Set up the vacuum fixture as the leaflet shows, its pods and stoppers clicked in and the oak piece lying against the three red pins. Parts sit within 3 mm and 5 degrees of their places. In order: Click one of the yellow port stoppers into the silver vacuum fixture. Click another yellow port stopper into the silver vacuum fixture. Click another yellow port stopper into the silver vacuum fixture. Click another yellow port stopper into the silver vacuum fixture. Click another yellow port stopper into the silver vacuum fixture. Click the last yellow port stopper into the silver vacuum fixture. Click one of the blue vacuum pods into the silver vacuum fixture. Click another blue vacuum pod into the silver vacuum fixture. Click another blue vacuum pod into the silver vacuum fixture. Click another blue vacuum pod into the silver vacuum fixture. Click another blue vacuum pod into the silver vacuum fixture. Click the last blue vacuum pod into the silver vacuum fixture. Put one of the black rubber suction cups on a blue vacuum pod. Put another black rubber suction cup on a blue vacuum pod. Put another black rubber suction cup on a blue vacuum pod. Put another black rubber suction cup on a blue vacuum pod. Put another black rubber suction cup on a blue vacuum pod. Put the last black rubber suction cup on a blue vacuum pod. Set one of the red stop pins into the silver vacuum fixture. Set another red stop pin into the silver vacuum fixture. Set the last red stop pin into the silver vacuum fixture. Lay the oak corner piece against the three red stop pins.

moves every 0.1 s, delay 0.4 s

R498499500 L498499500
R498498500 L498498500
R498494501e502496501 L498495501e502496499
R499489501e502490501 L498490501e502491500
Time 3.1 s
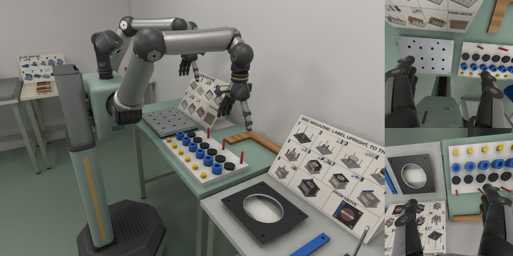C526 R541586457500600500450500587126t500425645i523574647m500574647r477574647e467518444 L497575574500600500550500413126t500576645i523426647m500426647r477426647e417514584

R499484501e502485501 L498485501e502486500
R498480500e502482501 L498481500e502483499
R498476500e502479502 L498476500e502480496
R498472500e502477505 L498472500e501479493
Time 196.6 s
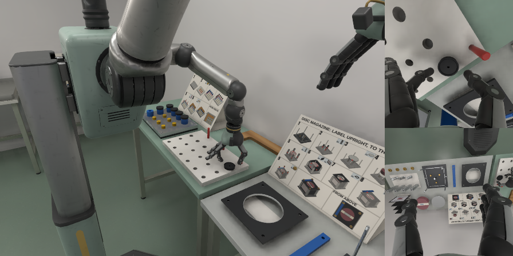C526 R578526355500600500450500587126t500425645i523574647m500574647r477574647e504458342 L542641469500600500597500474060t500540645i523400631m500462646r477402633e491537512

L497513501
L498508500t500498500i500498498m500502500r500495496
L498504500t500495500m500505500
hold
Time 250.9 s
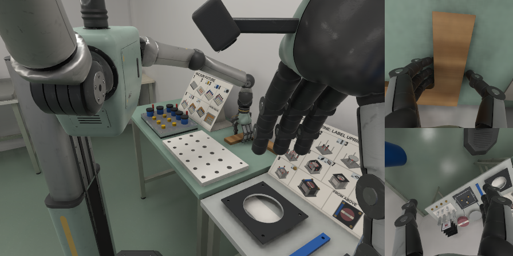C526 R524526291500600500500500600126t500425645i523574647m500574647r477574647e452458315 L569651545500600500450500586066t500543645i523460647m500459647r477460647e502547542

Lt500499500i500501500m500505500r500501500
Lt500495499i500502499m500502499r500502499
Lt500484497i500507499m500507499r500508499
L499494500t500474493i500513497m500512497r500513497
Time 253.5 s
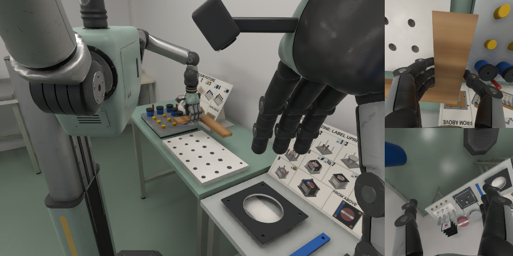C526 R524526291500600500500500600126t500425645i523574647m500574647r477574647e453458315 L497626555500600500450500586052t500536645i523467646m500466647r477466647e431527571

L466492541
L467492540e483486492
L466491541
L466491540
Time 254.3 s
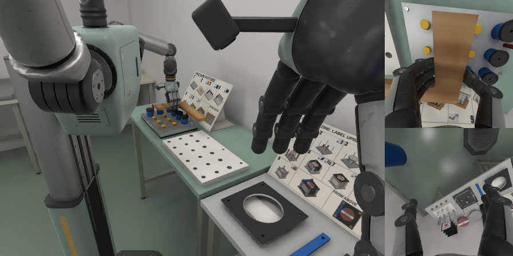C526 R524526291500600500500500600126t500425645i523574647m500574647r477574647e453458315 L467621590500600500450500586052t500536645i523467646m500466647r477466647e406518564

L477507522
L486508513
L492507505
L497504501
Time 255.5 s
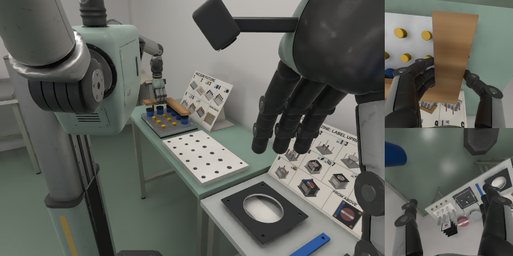C526 R524526291500600500500500600126t500425645i523574647m500574647r477574647e453458315 L447624613500600500450500586052t500536645i523467646m500466647r477466647e404517563

L499509499
L500510500
L499508501
L500506501
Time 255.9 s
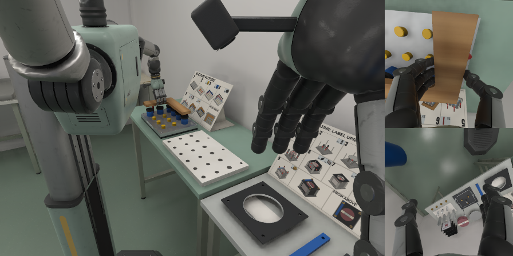C526 R524526291500600500500500600126t500425645i523574647m500574647r477574647e453458315 L446625613507600500450503587052t500536645i523467646m500467647r477466647e401517561

L500504501
L500502502500500498500
L499501502
L499500501
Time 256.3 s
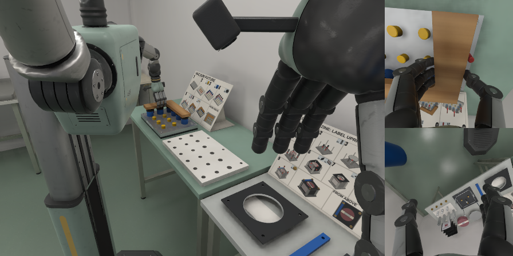C526 R524526291500600500500500600126t500425645i523574647m500574647r477574647e453458315 L447630613507600500451503587052t500536645i523467646m500467647r477466647e402519562

L499499500
L499498500
hold
hold
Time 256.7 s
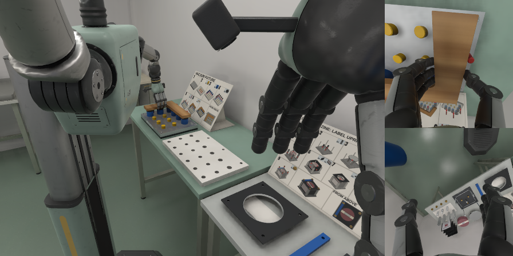C526 R524526291500600500500500600126t500425645i523574647m500574647r477574647e453458315 L447632614508600501451504587052t500536645i523467646m500467647r477466647e403520563

hold
hold
L499498499500499499500
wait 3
L499498499500500500500t500486498i500508499m500508499r500509499
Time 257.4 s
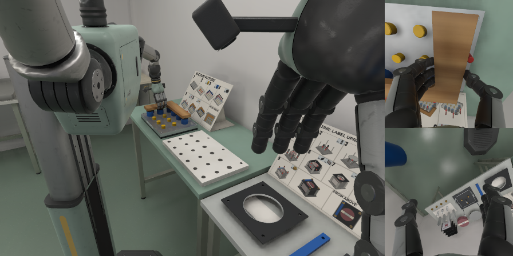C526 R524526291500600500500500600126t500425645i523574647m500574647r477574647e453458315 L447632615508600501451504587052t500536645i523467646m500467647r477466647e403520563

Lt500501500i500501500m500501500r500501500
Li500499500m500499500r500499500
hold
Lt500499500i500499500m500499500r500499500
Lt500500499i500499500m500499500r500499500
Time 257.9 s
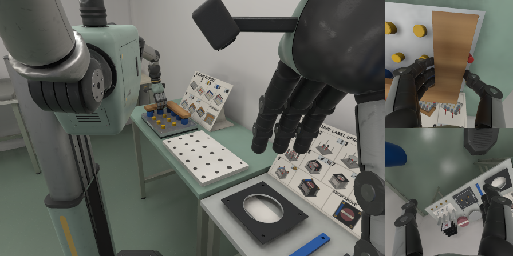C526 R524526291500600500500500600126t500425645i523574647m500574647r477574647e453458315 L447632615508600501450503586052t500536645i523466646m500466647r477466647e403520563

Lt500504500i500495500m500495500r500495500
Lt500509500i500492500m500491500r500492500
hold
L499498499t500504500i500495500
L498494499
L498489499
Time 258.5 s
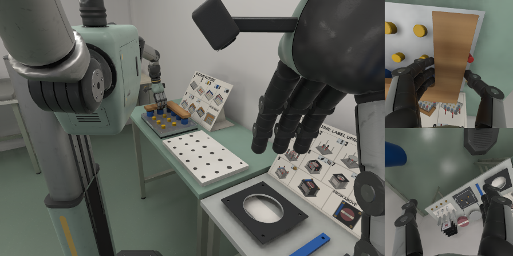C526 R524526291500600500500500600126t500425645i523574647m500574647r477574647e453458315 L447632615508600501450504586058t500540645i523464647m500464647r477464647e403520563

L499482498
L500475496e492493495
L499469488500500501500e488490492
L497465481500500503500e486485490
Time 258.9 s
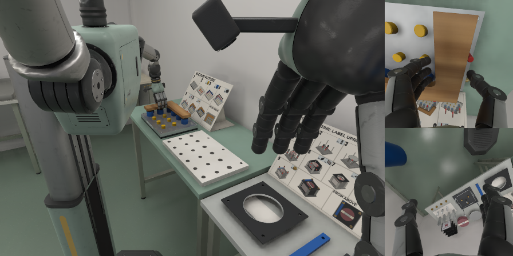C526 R524526291500600500500500600126t500425645i523574647m500574647r477574647e453458315 L447631615508600501450504586072t500546645i523457647m500456647r477457647e403520562

L496463476499500504500e487483489
L497463474499500504500e491477489
L497468476499500504500e494474490
L497474480499500503500e496478491
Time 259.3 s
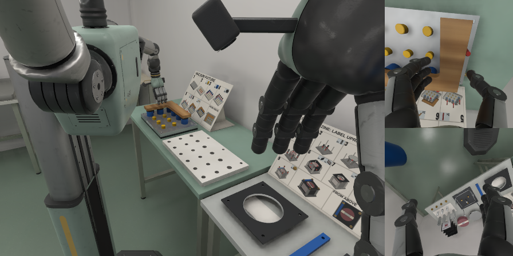C526 R524526291500600500500500600126t500425645i523574647m500574647r477574647e453458315 L447621613508600501450503586072t500546645i523456647m500456647r477457647e399516560

L497483485e496485493
L497489489e497489494
hold
L499499498
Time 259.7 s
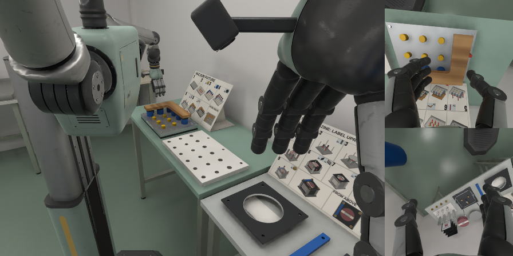C526 R524526291500600500500500600126t500425645i523574647m500574647r477574647e453458315 L446605602502600501450500586072t500546645i523456647m500456647r477457647e394506555

L499499500500500500500
hold
hold
hold
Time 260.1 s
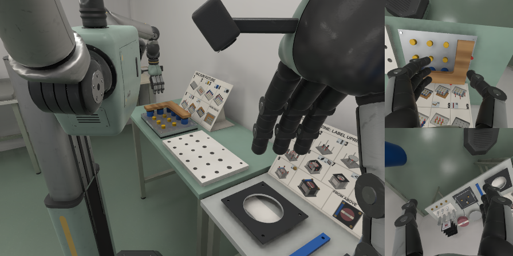C526 R524526291500600500500500600126t500425645i523574647m500574647r477574647e453458315 L445600597500600500450500586072t500546645i523456647m500456647r477457647e393501552

hold
hold
hold
hold
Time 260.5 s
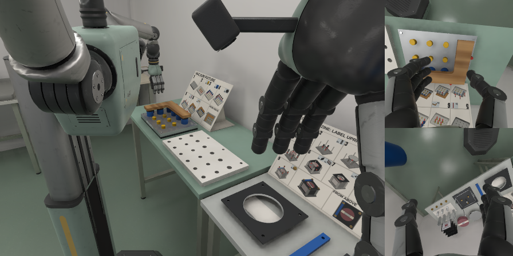C526 R524526291500600500500500600126t500425645i523574647m500574647r477574647e453458315 L445600598500600500450500586072t500546645i523456647m500456647r477457647e393501552

hold
hold
hold
hold
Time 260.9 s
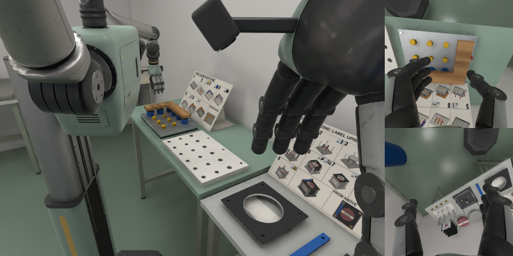C526 R524526291500600500500500600126t500425645i523574647m500574647r477574647e453458315 L445600598500600500450500586072t500546645i523456647m500456647r477457647e393501552

done
